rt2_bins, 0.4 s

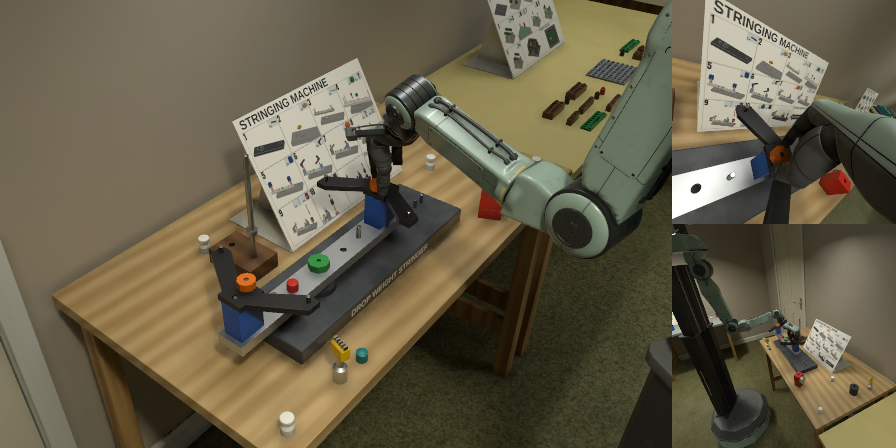R 599 153 184, 0 0 -100, 98 -19 0, 14, tips 18 33 149, 20 78 150, 8 54 83, -13 51 74. Base. Camera -418 601 895, 76 -27 -59, -33 -94 1

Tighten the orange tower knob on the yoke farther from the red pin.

0 128 128 128 128 128 128 215 119 125 128 135 130 128 128 128 128 128 128 128 128 128 128
